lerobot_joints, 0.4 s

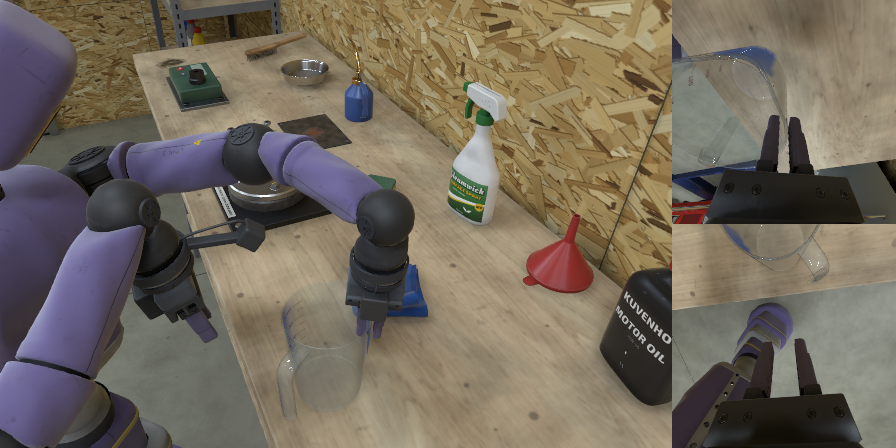R joints 100 19 -62 114 -86 104 -130, 303 17 194, 19 20 -96, 71 -71 -1, 22. L joints 114 19 -114 50 117 -91 133, 468 137 128, -7 -2 -100, 96 27 -7, 10. Torso joints 357. Camera 608 -323 659, -30 74 -60, 93 37 -1
{"right_j1.pos": 99.5, "right_j2.pos": 19.2, "right_j3.pos": -62.4, "right_j4.pos": 114.2, "right_j5.pos": -86.1, "right_j6.pos": 104.1, "right_j7.pos": -129.7, "right_grip.pos": 33, "left_j1.pos": 113.6, "left_j2.pos": 19.3, "left_j3.pos": -113.6, "left_j4.pos": 50.2, "left_j5.pos": 117.1, "left_j6.pos": -91.2, "left_j7.pos": 132.6, "left_grip.pos": 14, "t1.pos": 357.3}

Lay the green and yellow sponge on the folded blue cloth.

{"right_j1.pos": 99.6, "right_j2.pos": 19.2, "right_j3.pos": -62.4, "right_j4.pos": 114.2, "right_j5.pos": -86.1, "right_j6.pos": 104.2, "right_j7.pos": -129.6, "right_grip.pos": 33, "left_j1.pos": 113.5, "left_j2.pos": 19.4, "left_j3.pos": -113.8, "left_j4.pos": 50.8, "left_j5.pos": 116.9, "left_j6.pos": -90.8, "left_j7.pos": 133.0, "left_grip.pos": 52, "t1.pos": 357.2}
